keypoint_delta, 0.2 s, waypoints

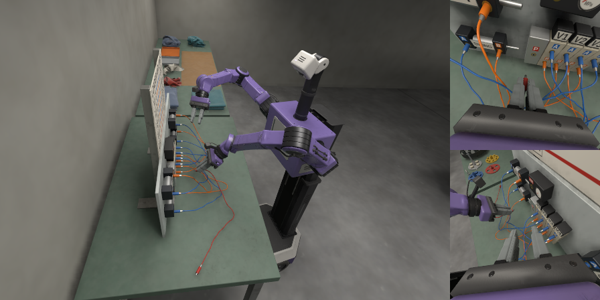R -96 649 1005, -16 66 -73, -98 0 21, 28. L -57 795 810, -69 71 -10, -14 1 99, 10. Base. Camera 954, 5 64 77, 100 -8 0

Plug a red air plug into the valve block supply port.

R501500500 L452532509491489489489490509 B500500500
